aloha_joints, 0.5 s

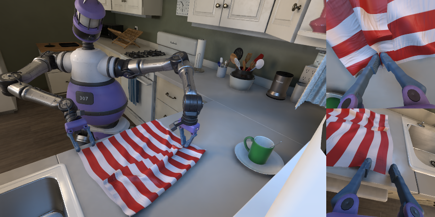R joints 84 -1 -100 83 28 -39 -109, 550 210 934, 60 65 -47, 73 -68 0, 45. L joints -35 112 15 74 114 -74 -47, 442 637 934, 0 0 -100, -60 -80 -1, 2. Torso joints 189. Camera 1100 587 1471, -87 -9 -49, -14 99 7
[-0.613, 1.953, 0.258, 1.288, 1.990, -1.300, -0.822, 0.02, 1.475, -0.011, -1.744, 1.456, 0.483, -0.688, -1.903, 0.45, 0.189]

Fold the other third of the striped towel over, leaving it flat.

[-0.560, 1.947, 0.208, 1.333, 1.985, -1.293, -0.800, 0.28, 1.475, -0.013, -1.749, 1.450, 0.492, -0.687, -1.907, 0.45, 0.188]
